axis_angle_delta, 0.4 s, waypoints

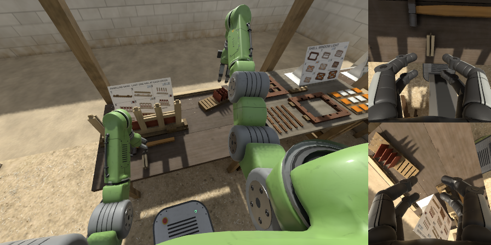R 658 -377 1126, 0 -2 -100, -88 47 -1, 43, tips 19 -29 147, 18 29 147, -18 29 147, -18 -29 147. L 446 145 914, 0 0 -100, 0 -100 0, 45, tips 18 30 147, 18 -31 147, -18 -31 147, -18 31 147. Base. Head -14 53. Camera 106 -19 1539, 59 -15 -80, -24 -97 0

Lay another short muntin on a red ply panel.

right position: 0.0 0.0 0.0; gripper: 4.2; thumb: 0.0 0.0 0.0; index: 0.0 0.0 0.0; middle: 0.0 0.0 0.0; ring: 0.0 0.0 0.0
left position: 0.4 -0.3 -15.0; rotation: 0.32 0.90 -0.30 0.1; gripper: 4.6; thumb: 0.0 0.0 0.0; index: 0.0 0.0 0.0; middle: 0.0 0.0 0.1; ring: 0.0 0.0 0.1
base: 0.0 0.0 0.0
